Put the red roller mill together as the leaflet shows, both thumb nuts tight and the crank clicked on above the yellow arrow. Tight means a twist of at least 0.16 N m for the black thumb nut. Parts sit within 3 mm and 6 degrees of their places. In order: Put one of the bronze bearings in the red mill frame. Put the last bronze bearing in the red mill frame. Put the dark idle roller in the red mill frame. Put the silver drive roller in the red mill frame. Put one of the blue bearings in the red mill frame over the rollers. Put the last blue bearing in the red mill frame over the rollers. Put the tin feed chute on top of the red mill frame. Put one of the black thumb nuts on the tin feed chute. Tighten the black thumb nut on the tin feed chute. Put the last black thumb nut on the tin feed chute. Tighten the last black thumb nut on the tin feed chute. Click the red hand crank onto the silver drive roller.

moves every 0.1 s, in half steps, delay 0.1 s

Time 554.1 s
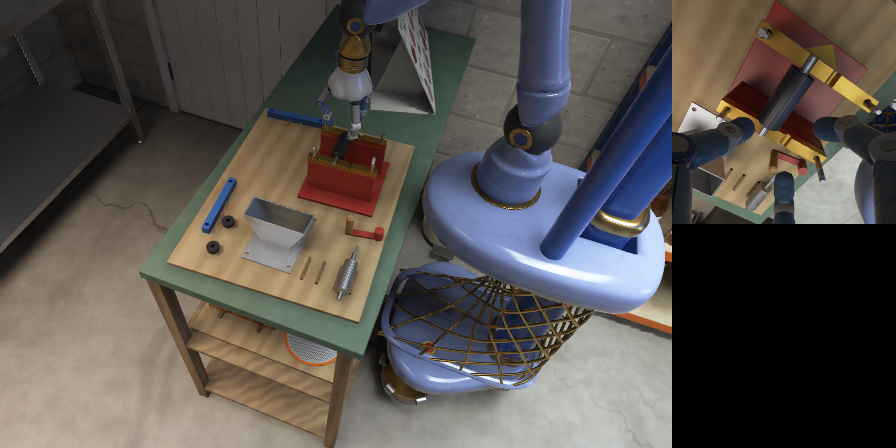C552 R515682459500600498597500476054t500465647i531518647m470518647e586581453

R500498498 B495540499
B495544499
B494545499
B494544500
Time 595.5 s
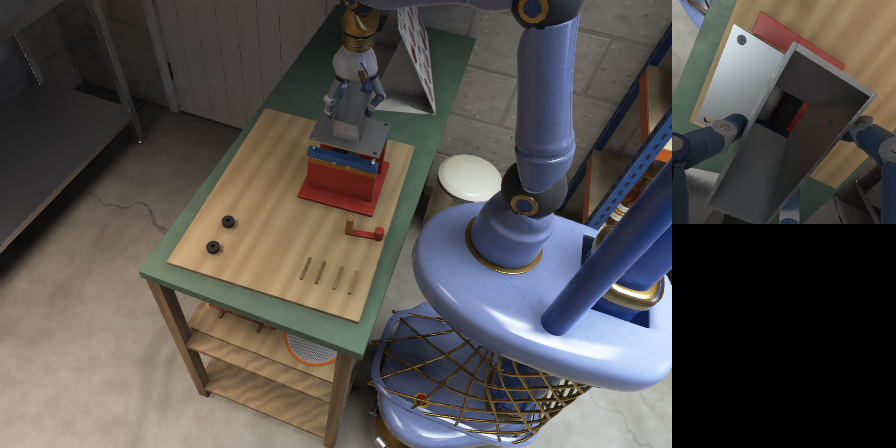C552 R517672464499600501404499529072t500460648i537528648m463528648e576581415

R498506498
R500508500
R502508500
R500508500
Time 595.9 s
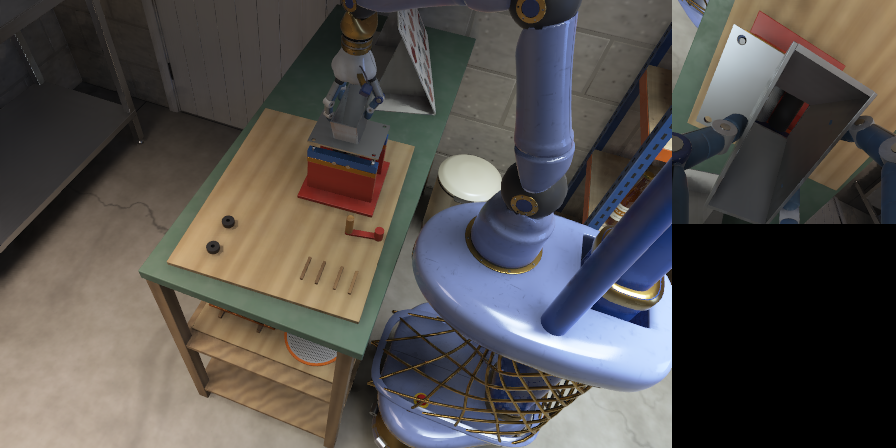C552 R517673464499600501404499529072t500460648i537528648m463528648e576581415

R500508500
R500508498
R500508498
R500508500
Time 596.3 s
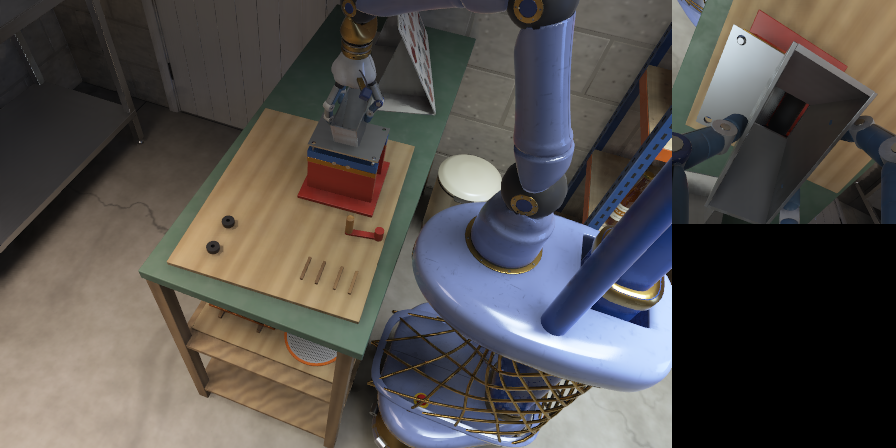C552 R517676464499600501404499529072t500460647i537528648m463528648e575582416

R500508500
R502508500
R502508500
R500508500
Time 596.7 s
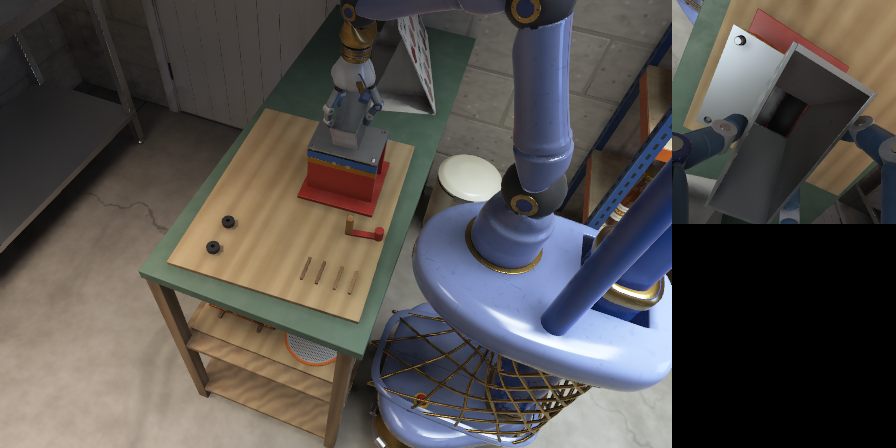C552 R517678464499600501404499529072t500460647i537528648m463528648e574582416

R500506500
hold
hold
hold
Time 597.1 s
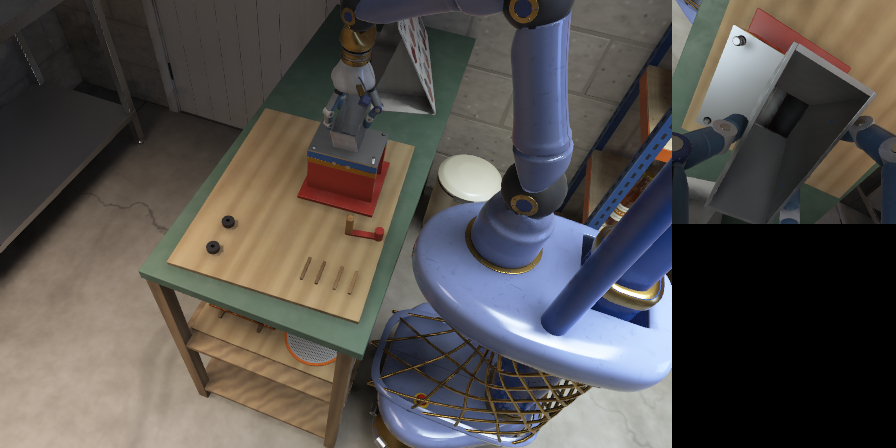C552 R517679464499600501404499529073t500459648i537528648m463528648e574582416

Rt500503500i496494500m503494500
R500498500t500501500i499500500m500500501
R500496500t500499500i501500500m499500500
R500494500t500500499i502501500m498501500
R500488500t500499500i503501500m497501500
R500478500t500498500i503501500m497501500
R500458500t500489499i508502499m492501499
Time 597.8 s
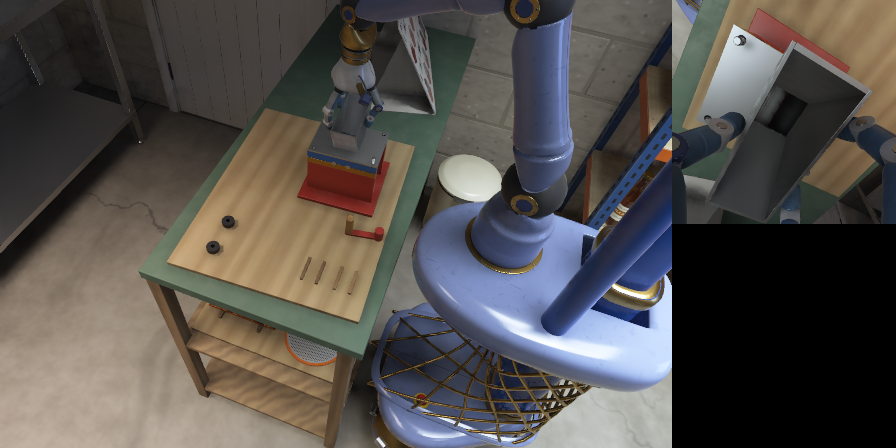C552 R517678464499600501404499529076t500457648i538529648m462529648e574582416

R500442500t500485499i513503499m487502499
R500458500t500485499i514503499m486503499
R500486500i509501499m491501499
Ri503499500m497500500
